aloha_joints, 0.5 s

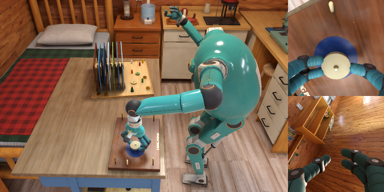R joints 15 44 48 114 -23 58 65, 377 -383 1192, 40 73 56, -88 13 46, 19, tips 0 -19 145, 12 18 147, -12 18 147. L joints 100 118 -97 100 -75 71 -14, 367 570 882, 0 0 -100, 97 -26 0, 43, tips 0 32 130, 12 -29 131, -12 -28 131. Torso joints 415. Base. Camera 161 1278 1765, 18 -76 -62, -97 -23 0
[1.740, 2.051, -1.687, 1.752, -1.302, 1.232, -0.239, 0.34, 0.000, 0.032, 0.130, 0.012, -0.029, 0.131, -0.012, -0.028, 0.131, 0.258, 0.766, 0.839, 1.983, -0.405, 1.010, 1.126, 0.15, 0.000, -0.019, 0.145, 0.012, 0.018, 0.147, -0.012, 0.018, 0.147, 0.415, 0.000, 0.000, 0.000]

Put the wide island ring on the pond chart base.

[1.716, 2.037, -1.706, 1.750, -1.304, 1.188, -0.239, 0.23, 0.000, 0.028, 0.129, 0.012, -0.025, 0.130, -0.012, -0.025, 0.130, 0.258, 0.766, 0.838, 1.984, -0.405, 1.009, 1.127, 0.16, 0.000, -0.020, 0.146, 0.012, 0.018, 0.147, -0.012, 0.018, 0.147, 0.415, 0.000, 0.000, 0.001]
